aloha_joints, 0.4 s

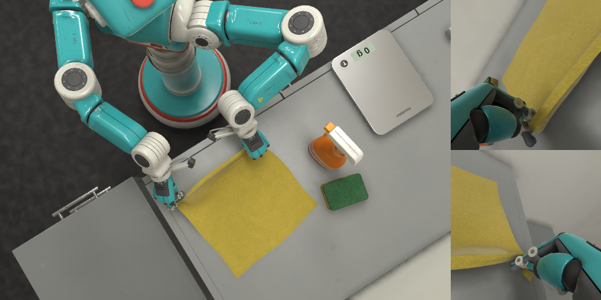R joints 111 -14 -93 55 -108 60 -104, 436 173 40, 0 32 -95, 99 11 4, 0, tips 9 41 78, 15 28 81, 4 47 82, -7 28 37, -14 28 33. L joints 26 112 -10 133 72 -79 90, 301 313 39, 2 2 -100, -68 -74 -3, 0, tips 11 -47 69, 13 -24 78, 1 -13 72, -7 -29 37, -14 -27 34. Torso joints 217. Camera 387 272 1008, -8 -2 -100, -22 97 0
[0.456, 1.958, -0.173, 2.320, 1.253, -1.386, 1.577, 0.00, 0.011, -0.047, 0.069, 0.013, -0.024, 0.078, 0.001, -0.013, 0.072, -0.007, -0.029, 0.037, -0.014, -0.027, 0.034, 1.932, -0.251, -1.626, 0.952, -1.893, 1.048, -1.810, 0.00, 0.009, 0.041, 0.078, 0.015, 0.028, 0.081, 0.004, 0.047, 0.082, -0.007, 0.028, 0.037, -0.014, 0.028, 0.033, 0.217]

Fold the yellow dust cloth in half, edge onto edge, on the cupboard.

[0.599, 2.034, -0.139, 2.283, 1.436, -1.424, 1.434, 0.00, 0.013, -0.051, 0.066, 0.006, -0.013, 0.070, 0.001, -0.012, 0.071, -0.007, -0.028, 0.037, -0.014, -0.027, 0.034, 2.047, -0.191, -1.579, 1.102, -1.878, 1.130, -1.735, 0.00, 0.013, 0.052, 0.072, 0.011, 0.021, 0.078, 0.004, 0.042, 0.080, -0.007, 0.028, 0.037, -0.013, 0.027, 0.034, 0.217]
